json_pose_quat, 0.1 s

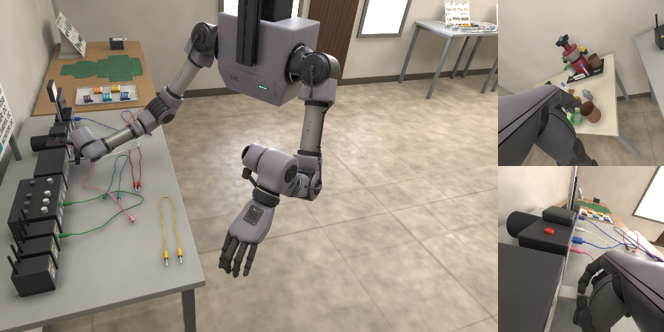R 413 -631 27, 24 -26 -93, -74 -67 -1, 0, tips 15 37 107, 21 51 108, 5 45 63, -12 42 56, -28 39 51. L 518 324 261, 0 0 -100, -100 0 0, 96, tips 15 12 123, 26 -106 124, 5 -106 125, -16 -106 122, -40 -102 103. Base. Camera 976 642 897, -68 -47 -57, -60 80 6
{"right": {"position": [0.413, -0.631, 0.027], "rotation": [0.070, 0.898, -0.400, 0.166], "gripper": 0.000, "thumb": [0.015, 0.037, 0.107], "index": [0.021, 0.051, 0.108], "middle": [0.005, 0.045, 0.063], "ring": [-0.012, 0.042, 0.056], "little": [-0.028, 0.039, 0.051]}, "left": {"position": [0.518, 0.324, 0.261], "rotation": [0.000, 0.707, -0.707, -0.002], "gripper": 0.096, "thumb": [0.015, 0.012, 0.123], "index": [0.026, -0.106, 0.124], "middle": [0.005, -0.106, 0.125], "ring": [-0.016, -0.106, 0.122], "little": [-0.040, -0.102, 0.103]}, "base": [0.000, 0.000, 0.000]}

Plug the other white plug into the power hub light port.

{"right": {"position": [0.422, -0.636, 0.032], "rotation": [0.069, 0.899, -0.397, 0.173], "thumb": [0.018, 0.054, 0.097], "index": [0.020, 0.034, 0.096], "little": [-0.027, 0.039, 0.051]}, "left": {"position": [0.522, 0.321, 0.262], "rotation": [0.000, 0.707, -0.707, 0.000], "index": [0.026, -0.105, 0.124]}}
